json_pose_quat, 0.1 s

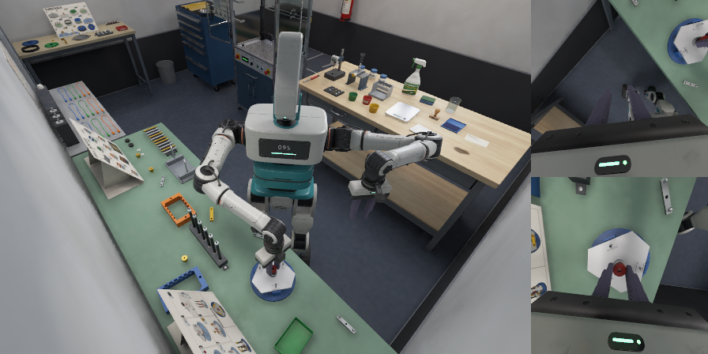R 512 -6 934, 0 0 -100, -73 68 0, 29. L 355 295 1113, 0 0 -100, 21 -98 0, 38. Base. Camera 1008 19 1935, -70 -8 -71, -11 99 0
{"right": {"position": [0.512, -0.006, 0.934], "rotation": [0.001, 0.398, -0.917, -0.002], "gripper": 0.029}, "left": {"position": [0.355, 0.295, 1.113], "rotation": [0.001, 0.994, 0.107, 0.001], "gripper": 0.038}, "base": [0.000, 0.000, 0.000]}

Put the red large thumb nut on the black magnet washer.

{"right": {"position": [0.511, -0.006, 0.931], "rotation": [0.001, 0.343, -0.939, -0.002], "gripper": 0.000}}
